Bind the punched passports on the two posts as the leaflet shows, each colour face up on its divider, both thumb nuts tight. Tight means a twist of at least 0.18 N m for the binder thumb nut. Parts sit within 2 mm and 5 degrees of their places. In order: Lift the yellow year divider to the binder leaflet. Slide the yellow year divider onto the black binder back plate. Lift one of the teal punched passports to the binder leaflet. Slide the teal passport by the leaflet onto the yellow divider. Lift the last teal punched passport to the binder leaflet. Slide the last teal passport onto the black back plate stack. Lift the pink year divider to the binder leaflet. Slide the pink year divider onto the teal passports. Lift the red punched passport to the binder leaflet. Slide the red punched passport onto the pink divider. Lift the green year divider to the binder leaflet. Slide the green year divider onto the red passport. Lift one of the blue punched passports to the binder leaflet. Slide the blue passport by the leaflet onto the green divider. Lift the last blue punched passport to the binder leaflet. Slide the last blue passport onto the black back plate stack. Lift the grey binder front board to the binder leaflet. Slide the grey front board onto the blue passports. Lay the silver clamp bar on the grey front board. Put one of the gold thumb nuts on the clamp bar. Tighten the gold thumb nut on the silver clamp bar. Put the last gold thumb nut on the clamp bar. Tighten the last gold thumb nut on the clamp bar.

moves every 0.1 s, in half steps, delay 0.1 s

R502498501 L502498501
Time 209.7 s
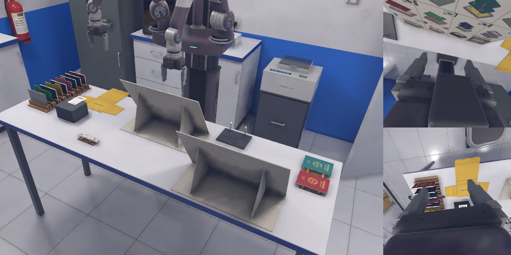C534 R371662694500600500591500458094e412549701 L485669602500600500409500542094e510553629

R504498502500502500500 L510500498500498500500
R503498503500506500500 L520500493500494500500
R502498505500514500500 L543506486500486500500
R501500509500522500500 L565512473500478500500
R499506513501530498500 L585518464500470500500
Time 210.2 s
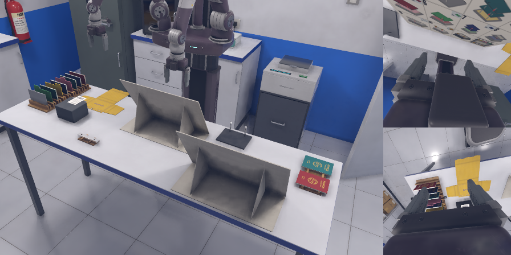C534 R370662695500600500588500452094e412549701 L491670599500600500406500535094e512553628

R496510516501534498500 L596520458500466500500
R493510517501536498500 L601524456498464499500
R495510517501538498500 L603524457498464499500
R495510517501538498500 L603526457498464499500
R495510517500536500500 L603528457499464497500
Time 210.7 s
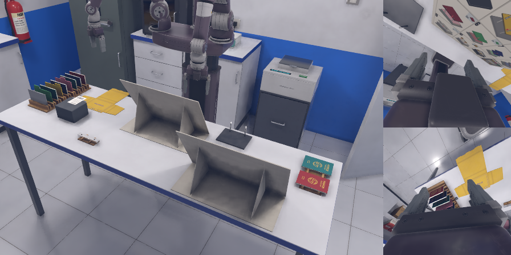C534 R369666699503600500567498426094e408551703 L515676588499600501400499505094e525556618

R495510517500536500500 L603528457499464497500
R495510517501536498500 L602530458498464499500
R495510517501536498500 L601530456498464499500
R495510517501536498500 L599532455499464497500
R495510517501536498500 L598534452499462497500
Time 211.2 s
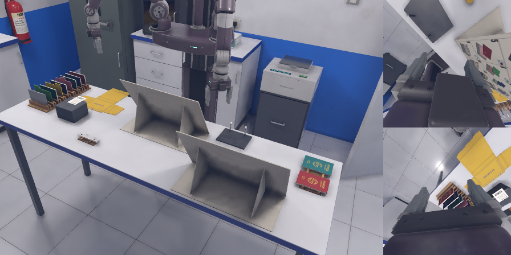C534 R367669703504600499539498408094e405554705 L541684577499600501404499473094e541563608

R495510517500538500500 L595534449499462497500
R495510517500538500500 L595534444499464497500
R493510517501536498500 L594536442498464499500
R493510517501536498500 L589534444496466498500
R495512517501536498500 L580530449499468497500
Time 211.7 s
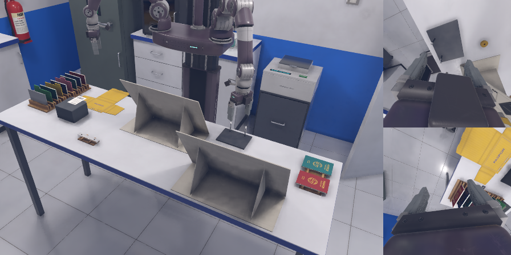C534 R365672707506600498506498400094e402558708 L566694564499600501418500443094e558576600

R495510517501536498500 L562524461499476497500
R493510517499536497500 L541516474498484499500
R492512518498536499500 L523506488496492498500
R492512518500536500500
R492512518501536498500 L502498501
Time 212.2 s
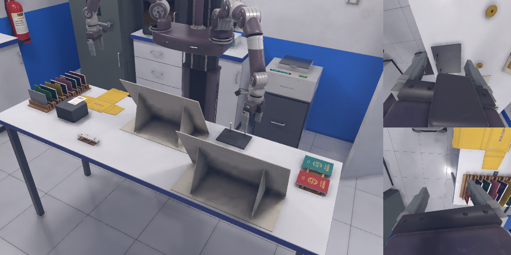C534 R363675711507600496473498404094e399561711 L578698556500600500428500430094e566586597

R493510517501538498500
R493512517501538498500
R493512517501536498500
R493510517501534498500
R494508515500530500500
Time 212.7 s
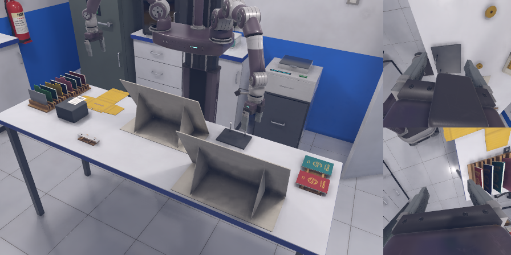C534 R361679715507600494442500419094e397564715 L578698556500600500428500430094e566586597

R497506512500524500500
R501506509500516500500
R500502504500508500500
hold
hold
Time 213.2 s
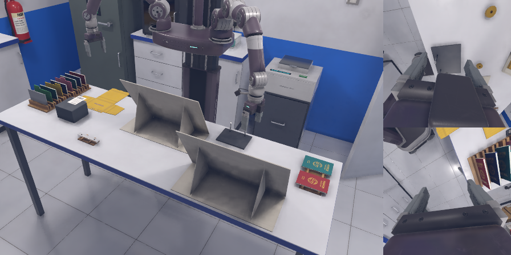C534 R360680717507600493430500429094e396566716 L578698556500600500428500431094e566586597

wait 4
R503498503
L504498502
hold
R501498503
hold
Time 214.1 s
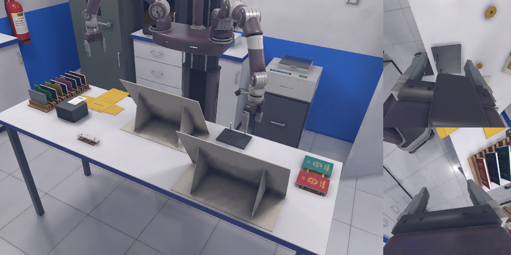C534 R360680717507600493430500429094e396566716 L578698556500600500428500430094e566586597

hold
B502497503
B507489510
B515477520
B522466530
B528458539
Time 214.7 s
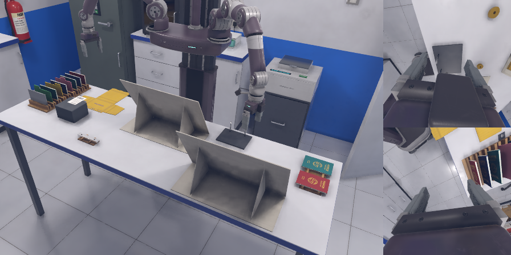C534 R353679711506600493433499426094e390566713 L578698558500600500431499428094e564586598

B533452544
B536448548
B537447549
B535449547
B532454543
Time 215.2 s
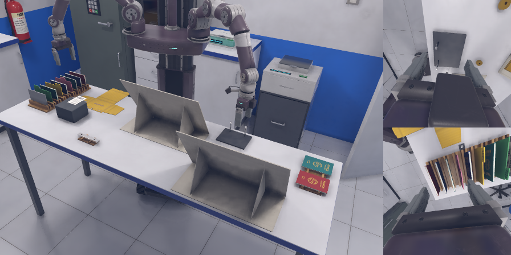C534 R322680678508600495446500416094e360566687 L568698565500600500444500417094e550586602

B527460537
B520469528
B513480518
hold
hold
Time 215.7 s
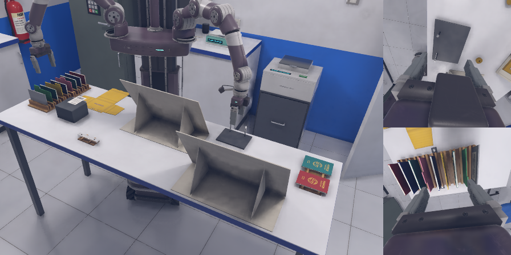C534 R305680654509600496455500411094e341566665 L562698568501600500453500412094e539586604

hold
hold
hold
hold
hold
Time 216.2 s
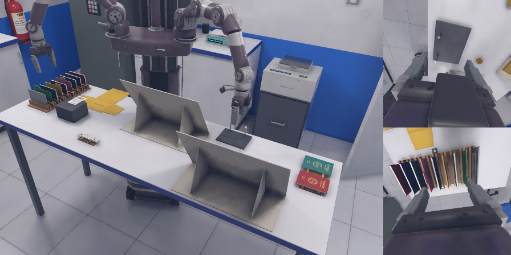C534 R306680655508600496455500411094e341566665 L563698568500600500453500412094e539586604

hold
hold
R495504507500500500460
R486514512500502500460
R478526517500502500460
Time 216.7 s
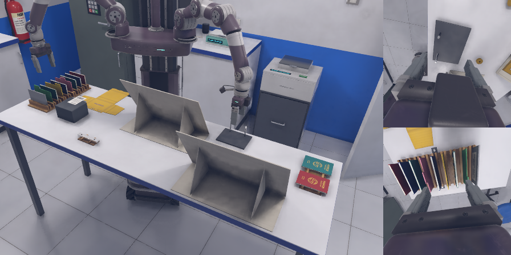C534 R305681655508600496455500411070e340567665 L563698568500600500453500412094e539586604

R474538520499502502469
R477546519
R483548515
R492538510
R498524504
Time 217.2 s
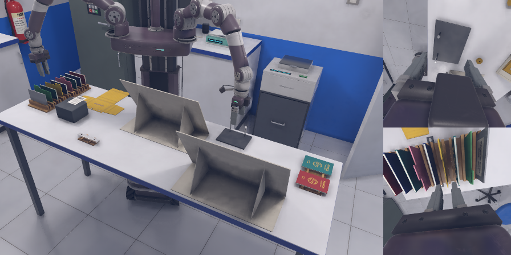C534 R300692659508600495454500411024e334576667 L563698568500600500453500412094e539586604

R502510501
hold
R501498503
hold
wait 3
R501506503
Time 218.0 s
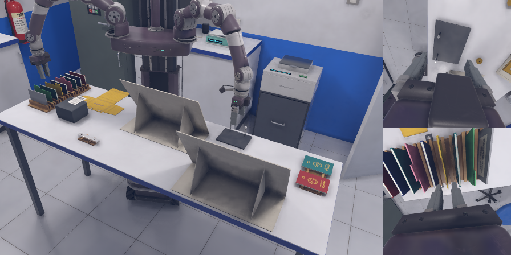C534 R300694659508600495454499411024e333579667 L563698568500600500453500412094e539586604

R501518503
R501532503502502501500
R501540503
R503542503500500500500
R501538503
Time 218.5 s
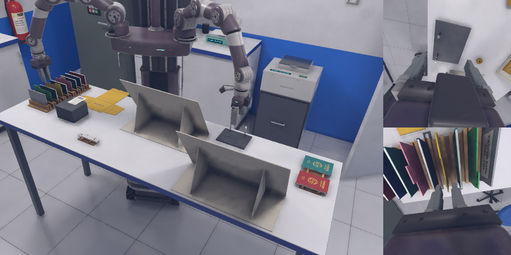C534 R300700659508600496453500412024e332584667 L563698568500600500453500412094e539586604

R502526501
R502514501
hold
R501500503
hold
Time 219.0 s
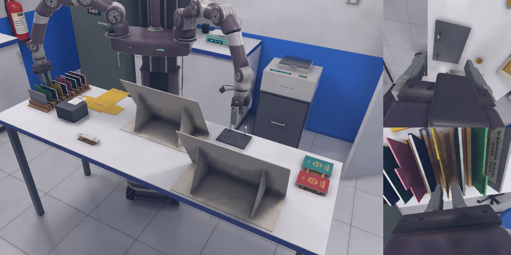C534 R300707659508600496453500412024e330590667 L563698568500600500453500412094e539586604

R501500503500500500476
hold
hold
hold
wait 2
R501490503 L490494509499504502500
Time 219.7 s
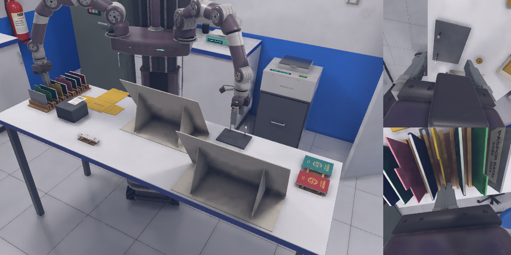C534 R300707659508600496453500412002e330590667 L563698568500600500453500412094e539586604

R501476503 L478488517498506506500
R499454502 L457478530497512512500
R499434502 L440472544496518516500
R499416502 L427466554496522520500
R502406501 L419462559495524522500
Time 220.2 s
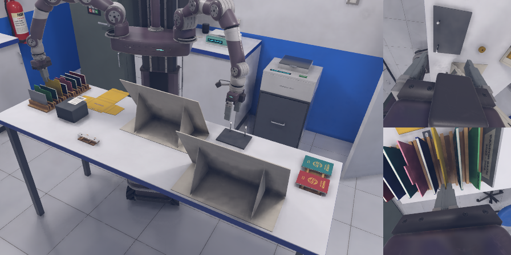C534 R300698659507600496453500412002e332582667 L554694573494600498446495416094e537579607

R513404499501502498500 L415460562495526522500
R528408496502506494500 L415460562495526522500
R551424491506510492500 L416460560496526524500
R573440487509514489500 L414460559496524524500
R593454480512518488500 L418462556497524523500
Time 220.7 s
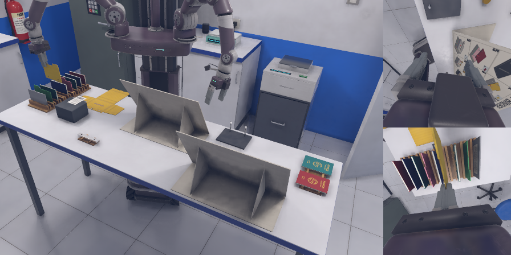C534 R305676659509600498450503414002e342564667 L533684588475597496431479431094e531566615

R604462479513520486500 L422464552496522520500
R609466479513522486500 L426468543497520518500
R609464479513522486500 L432472532497516516500
R609464479513522484500 L437474526498514514500
R607466478511522483500 L439474522499514513500
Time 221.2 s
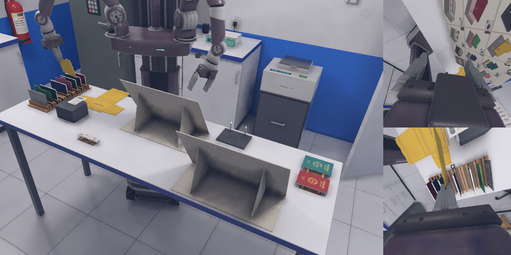C534 R331665653519598506436517425002e356551661 L512676600460592498424465445094e524558621

R608466476511522485500 L439474520499514513500
R610466477513522486500 L439476520497512512500
R611466479513522484500 L441476521497512512500
R611470479511524483500 L441474521497512512500
R611476477511526483500 L441474523497512512500
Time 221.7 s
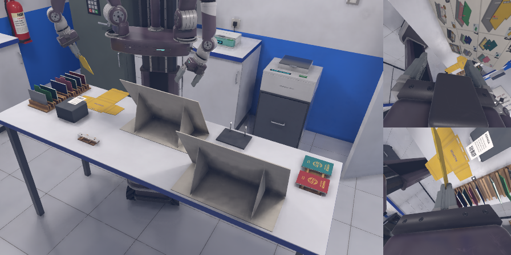C534 R359657648532594513426533442002e370543658 L496670605452587501421457455094e516553624

R611484477514526482500 L439474522499512513500
R612492476515526480500 L439474520499512513500
R611498473515528480500 L439474520497512512500
R612498476514528482500 L441474521497512512500
R612496476514528482500 L441472521497512512500
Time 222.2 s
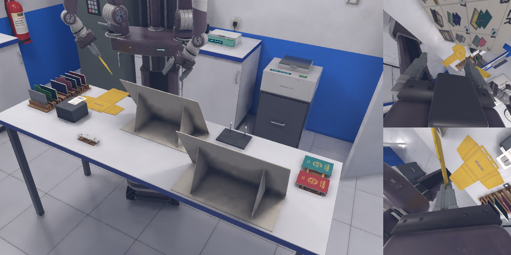C534 R388654642548586516421550465002e380541652 L481663610444583505421449465094e508550627

R615496475514530482500 L441472521497512512500
R613496474515530480500 L441474523497514512500
R611496473515530480500 L441476523499514513500
R609496472514530482500 L443476522499512513500
R606498475514528482500 L443476522497510512500
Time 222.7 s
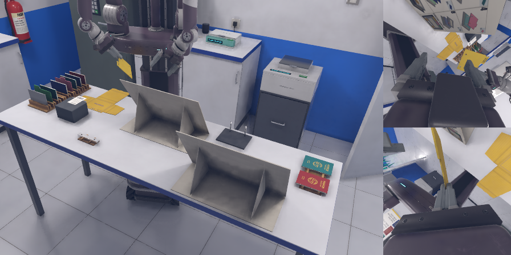C534 R418653635563576515424564493002e388543644 L465657615438578510423442475094e500547631

R594498477511526483500 L444480520497510512500
R570498484507520488500 L449492518498510510500
R545496491504512491500 L455504514
R522496494502506494500 L468510510500502504500
L480510507
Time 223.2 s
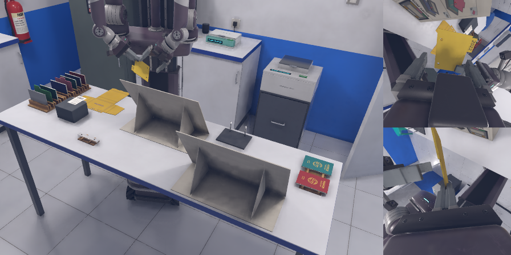C534 R439653630573568509432572513002e398546638 L452655619433573514425436482094e493547633

L490506502499500502500
hold
R501500503
hold
hold
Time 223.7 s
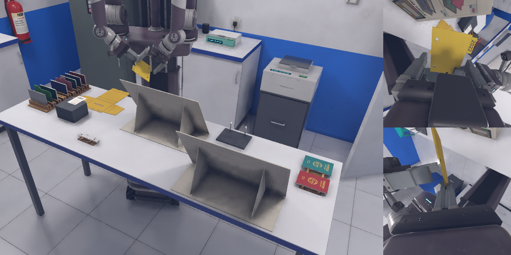C534 R440653630574567509433572515002e398547638 L449656619433573514426435482094e492549632

hold
L497502501500500504500
L493506501500500506500
L490512502500498511500
L488514502500496511500
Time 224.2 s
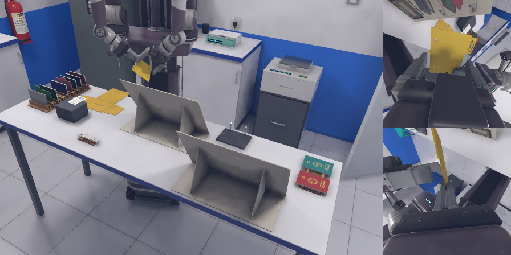C534 R440653630574567509433572515002e398547638 L448657619430570514428432483094e492550631

L488512503499498508500
L488510503
L490508504
L492504503501500498500
L495500502500500496500
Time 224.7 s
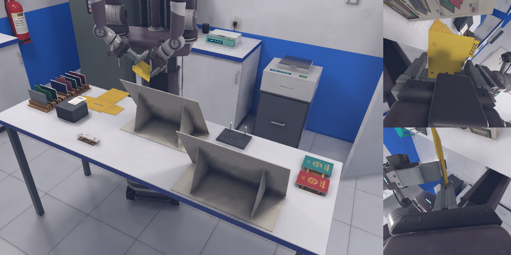C534 R440653630574567509433572515002e398547638 L445661620427567513432429482094e491555628

L496500500499500491500
L497502501500502489500
L497502503499502491500
L498502504500502494500
L501500503
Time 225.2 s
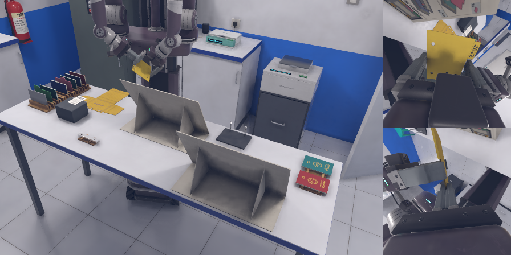C534 R440653630574567509433572515002e398547638 L444661620432572514427434483094e488553630

hold
hold
L501498503500500500484
hold
L499498502
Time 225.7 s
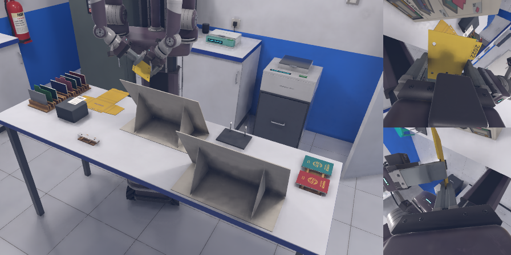C534 R440653630574567509433572515002e398547638 L444661620433573515426435483089e488553630

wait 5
R502498501500500500522
hold
hold
hold
R497496503
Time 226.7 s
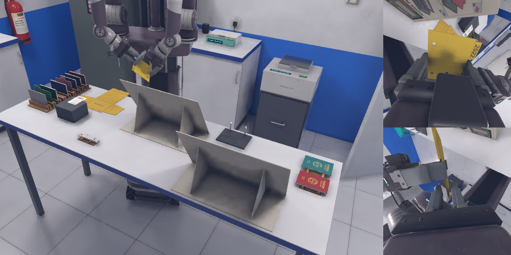C534 R440653630574567509433572515024e398547638 L444661620433573515426435483089e488553630

R490490502
R476484501
R460476503497496501500
R440476507494492504500 L510502498499498497500
R422482515492484510500 L526506494500496496500
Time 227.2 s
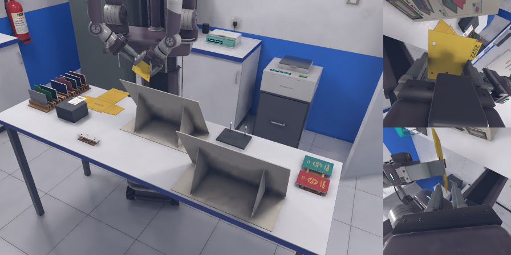C534 R433649630573567509432572513024e395544641 L444661620433573515426435482089e488553630

R410492523488478512500 L549512486501492492500
R402500526487474516500 L575520477503486488500
R399504529486472518500 L594526472504482486500
R397506528486472518500 L604528470505482483500
R394508529486472518500 L606530469504480480500
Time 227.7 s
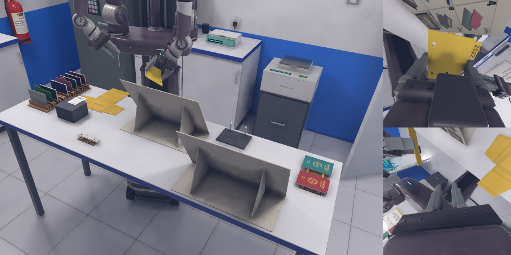C534 R408648635563577513424564490024e386540649 L461666615437577509424441473089e496554626

R392508530485472520500 L607532467504480480500
R392506530485470520500 L608532465503480482500
R392506530486470518500 L610530466504480480500
R393508529486472518500 L612530467504480480500
R393510527486472518500 L610528466504480480500
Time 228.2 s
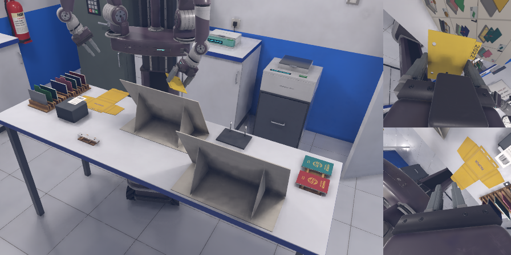C534 R380650642548587514422550463024e378539655 L490674606449586502422455457089e512557621

R395516523486472518500 L609528463504480480500
R398526520487474516500 L608528461504480480500
R397534517489476517500 L606532455504478480500
R397540513489478515500 L602534449505478478500
R398542511489478515500 L597536445505476478500
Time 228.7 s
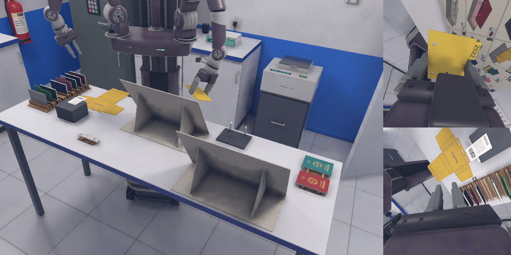C534 R353656647533594511427533440024e368543658 L518682596463593498426469441089e526562618

R399544512487478514500 L592538441506474476500
R399544512487478514500 L591538438506474476500
R398544511487480514500 L592536437504474476500
R398544511487480514500 L592536437504474476500
R398544511487480514500 L592536437504474476500
